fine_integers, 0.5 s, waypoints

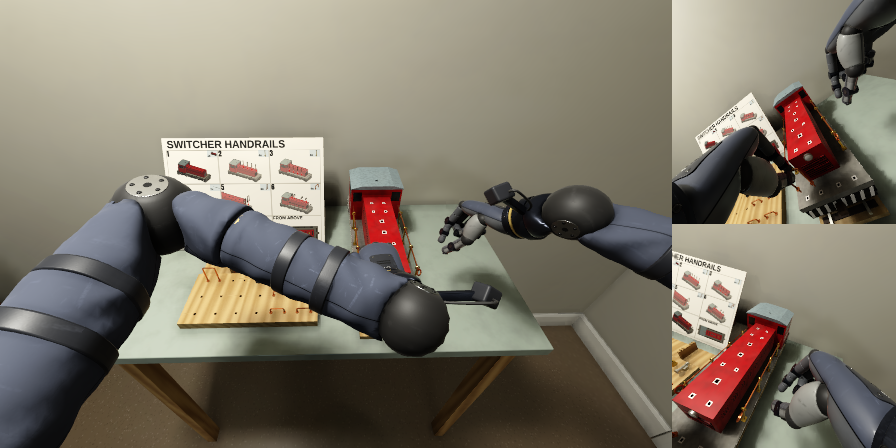R 535 -231 977, 4 42 -90, 100 0 5, 4, tips 15 32 125, 16 60 125, 6 43 74, -10 40 66, -21 39 59. L 453 -87 964, 32 0 -95, -94 -10 -32, 0, tips 15 -39 125, 17 -52 126, 6 -44 67, -10 -41 60, -22 -40 54. Base. Camera 135 -2 1376, 76 -2 -65, -2 -100 0
53491,-23070,97730,-19870,-20090,-4932,439,1537,3245,12485,1580,6035,12544,649,4332,7421,-959,3976,6644,-2098,3939,5937,45290,-8675,96428,-21485,19432,-3569,0,1530,-3869,12523,1669,-5184,12561,610,-4366,6655,-1046,-4114,5956,-2187,-4025,5381,0,0,0

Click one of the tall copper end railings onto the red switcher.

53499,-23075,97695,-19875,-20088,-4931,437,1546,3225,12411,1533,6000,12534,644,4353,7367,-963,3975,6651,-2082,3941,5945,45331,-8643,94954,-21490,19430,-3565,0,1695,-4818,12232,1718,-4883,12425,607,-4364,6714,-1060,-4128,5947,-2152,-4020,5434,1,3,-1
